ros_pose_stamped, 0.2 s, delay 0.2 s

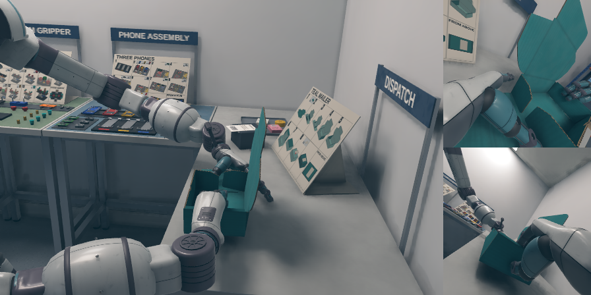R 721 -125 928, 21 75 -63, 12 62 78, 21, tips 22 37 152, 30 78 153, 6 79 153. L 760 107 882, -27 -82 -50, -95 30 3, 119, tips 37 21 150, 45 -166 132, 6 -184 131. Base. Camera 705 -994 1447, 2 93 -36, 100 -1 4
right_pose: {position: {x: 0.7209, y: -0.1247, z: 0.9278}, orientation: {x: 0.102, y: 0.897, z: 0.424, w: 0.070}}
right_gripper: {position: 0.0214}
right_thumb: {thumb_x: 0.0216, thumb_y: 0.0368, thumb_z: 0.1523}
right_index: {index_x: 0.0296, index_y: 0.0777, index_z: 0.1531}
right_middle: {middle_x: 0.0063, middle_y: 0.0795, middle_z: 0.1534}
left_pose: {position: {x: 0.7602, y: 0.1075, z: 0.8823}, orientation: {x: 0.518, y: -0.694, z: 0.287, w: 0.410}}
left_gripper: {position: 0.1190}
left_thumb: {thumb_x: 0.0374, thumb_y: 0.0206, thumb_z: 0.1496}
left_index: {index_x: 0.0446, index_y: -0.1656, index_z: 0.1320}
left_middle: {middle_x: 0.0062, middle_y: -0.1844, middle_z: 0.1311}
base: {forward: 0.0000, left: 0.0000, turn_left: 0.000}

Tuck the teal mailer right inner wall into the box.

right_pose: {position: {x: 0.7206, y: -0.1252, z: 0.9109}, orientation: {x: 0.105, y: 0.893, z: 0.433, w: 0.070}}
right_gripper: {position: 0.0069}
right_thumb: {thumb_x: 0.0245, thumb_y: 0.0415, thumb_z: 0.1513}
right_index: {index_x: 0.0294, index_y: 0.0785, index_z: 0.1535}
right_middle: {middle_x: 0.0062, middle_y: 0.0758, middle_z: 0.1522}
left_pose: {position: {x: 0.7673, y: 0.1300, z: 0.8919}, orientation: {x: 0.517, y: -0.695, z: 0.288, w: 0.408}}
left_thumb: {thumb_x: 0.0383, thumb_y: 0.0182, thumb_z: 0.1502}
left_index: {index_x: 0.0448, index_y: -0.1671, index_z: 0.1302}
left_middle: {middle_x: 0.0063, middle_y: -0.1835, middle_z: 0.1317}
